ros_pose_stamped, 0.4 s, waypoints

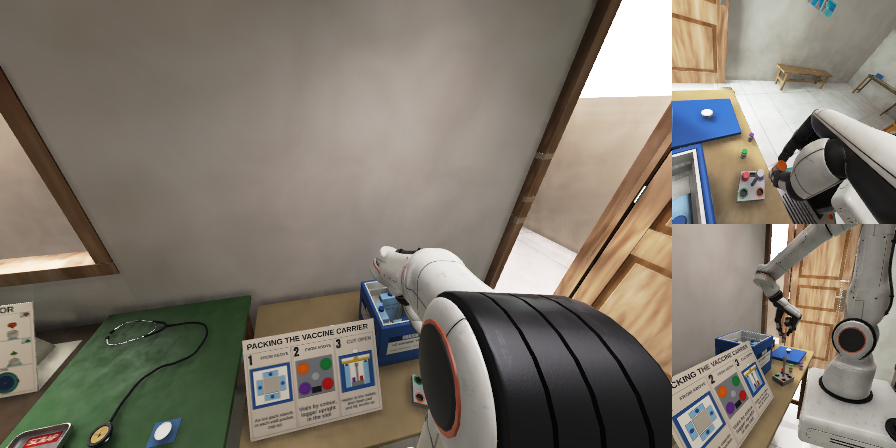R 339 -260 297, 12 -15 -98, -83 -55 -1, 5, tips 22 49 176, 22 85 177, 9 64 89, -15 60 80, -31 59 72. Base. Camera 27 129 900, 84 -26 -47, -30 -96 0
pose: {position: {x: 0.3388, y: -0.2604, z: 0.2969}, orientation: {x: 0.876, y: -0.472, z: 0.088, w: 0.039}}
gripper: {position: 0.0046}
thumb: {thumb_x: 0.0222, thumb_y: 0.0488, thumb_z: 0.1761}
index: {index_x: 0.0222, index_y: 0.0852, index_z: 0.1774}
middle: {middle_x: 0.0089, middle_y: 0.0641, middle_z: 0.0894}
ring: {ring_x: -0.0146, ring_y: 0.0603, ring_z: 0.0797}
little: {little_x: -0.0312, little_y: 0.0594, little_z: 0.0720}
base: {forward: 0.0000, left: 0.0000, turn_left: 0.000}

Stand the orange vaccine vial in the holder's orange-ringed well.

pose: {position: {x: 0.3173, y: -0.2556, z: 0.1331}, orientation: {x: 0.862, y: -0.499, z: 0.077, w: 0.044}}
gripper: {position: 0.0000}
thumb: {thumb_x: 0.0227, thumb_y: 0.0568, thumb_z: 0.1740}
index: {index_x: 0.0232, index_y: 0.0778, index_z: 0.1754}
middle: {middle_x: 0.0087, middle_y: 0.0641, middle_z: 0.0892}
ring: {ring_x: -0.0141, ring_y: 0.0600, ring_z: 0.0796}
little: {little_x: -0.0304, little_y: 0.0591, little_z: 0.0726}
base: {forward: -0.0002, left: -0.0001, turn_left: 0.000}
